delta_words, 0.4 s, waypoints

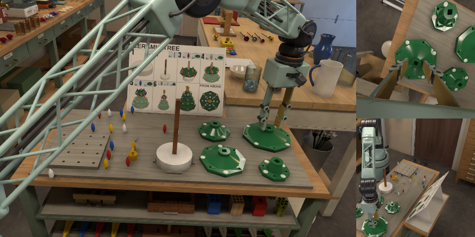R 386 529 874, 0 100 0, -96 0 -27, 56. Camera 613, 3 52 85, 100 -6 0

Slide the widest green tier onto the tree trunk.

R left 1 down 12 tipaway 0 close 27
